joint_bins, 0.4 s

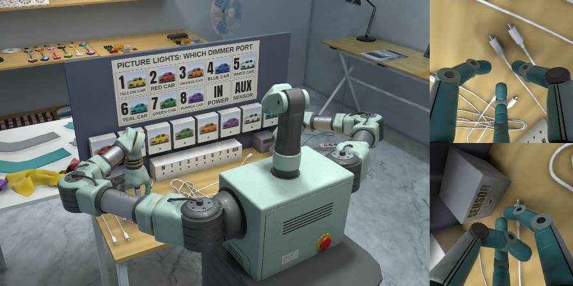R joints 84 65 -97 87 -129 52 25, 637 -468 45, 63 -4 -78, -78 5 -63, 16, tips 0 28 100, 11 5 147, -7 4 146. L joints 85 37 -85 93 -131 113 67, 533 194 57, 0 0 -100, 68 73 0, 32, tips 0 25 146, 21 -12 146, -21 -12 147. Torso joints 287. Base. Camera -626 583 924, 76 -45 -47, -51 -86 0

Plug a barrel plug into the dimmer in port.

132 120 121 138 81 160 192 29 128 128 129 128 128 128 128 128 128 128 128 128 128 128 128 128 60 128 128 128 128 128 128 128 128 128 128 128 128 128
